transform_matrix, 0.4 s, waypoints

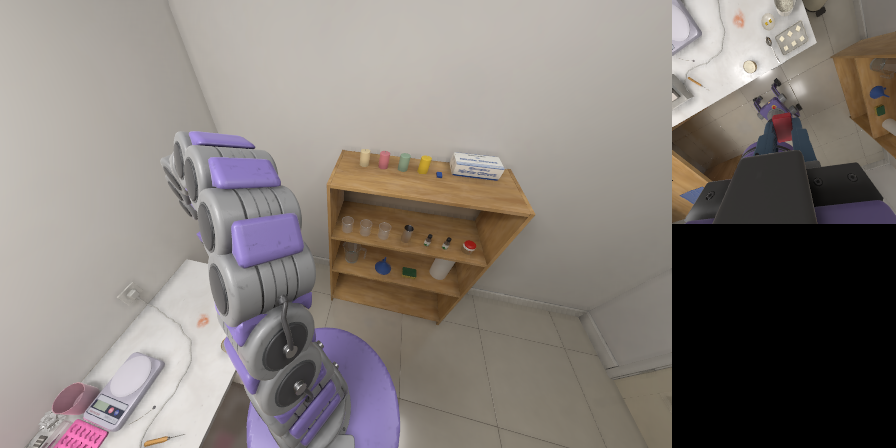R 302 -355 567, 0 1 -100, -50 -87 -1, 24. Base. Head -89 46. Camera -30 56 1130, 2 -70 -72, -100 -2 0
matrix: 0.866 -0.500 -0.003 0.302 -0.500 -0.866 0.011 -0.355 -0.008 -0.008 -1.000 0.567; gripper: 0.024
base: 0.000 0.000 0.000
head: -1.550 0.799

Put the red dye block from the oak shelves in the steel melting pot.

matrix: 0.867 -0.499 -0.006 0.304 -0.499 -0.867 0.009 -0.351 -0.009 -0.005 -1.000 0.568; gripper: 0.000
base: 0.052 0.036 0.120
